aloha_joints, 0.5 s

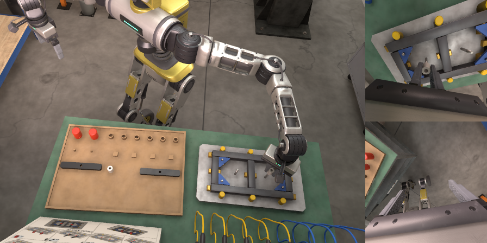R joints 83 54 -57 123 -78 115 -109, 343 -213 226, 0 0 -100, 0 -100 0, 110. L joints 98 121 -96 78 -94 89 -36, 113 697 89, 0 0 -100, 11 -99 0, 19. Torso joints 409. Base. Camera 639 666 1032, -42 -31 -85, -66 75 6
[1.703, 2.115, -1.683, 1.365, -1.638, 1.557, -0.634, 0.17, 1.449, 0.937, -1.001, 2.151, -1.362, 2.002, -1.902, 1.00, 0.409, 0.000, 0.000, 0.000]

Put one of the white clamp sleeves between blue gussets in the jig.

[1.707, 2.118, -1.715, 1.368, -1.634, 1.528, -0.631, 0.00, 1.449, 0.937, -1.001, 2.151, -1.362, 2.002, -1.902, 1.00, 0.409, 0.000, 0.000, 0.000]
